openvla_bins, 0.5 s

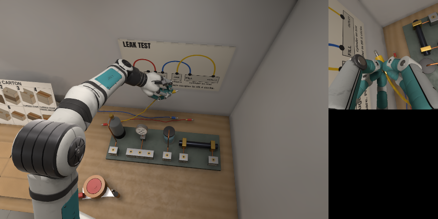R 21 -83 870, 72 24 65, -67 49 56, 10, tips 0 -12 144, 9 -4 143, 10 9 144, -10 9 145, -9 -4 143. Base. Camera 1069, 0 -53 -85

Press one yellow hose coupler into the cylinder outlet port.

122 120 112 129 128 123 0 128 128 128 128 128 128 128 128 128 128 128 128 128 128 128 128 128 128
